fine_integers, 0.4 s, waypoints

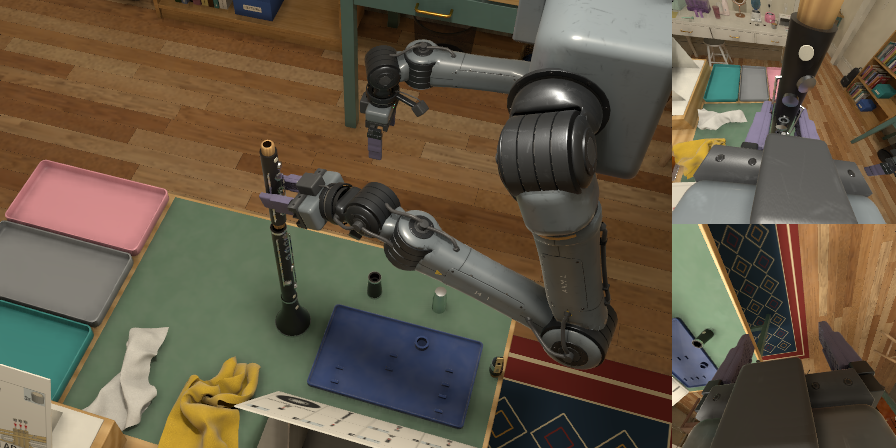R 385 -219 210, 0 0 -100, 0 -100 0, 94. L 464 173 467, 90 -22 -37, -23 -97 1, 36. Base. Camera 53 967 1592, 21 -55 -81, -95 -31 -4
38534,-21914,20952,31409,-1,6,9400,46402,17334,46684,24746,-2849,16804,3587,0,0,0

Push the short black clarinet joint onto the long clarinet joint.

38550,-21906,20959,31410,-1,9,9400,46537,17265,46423,24740,-2895,16878,0,0,0,0
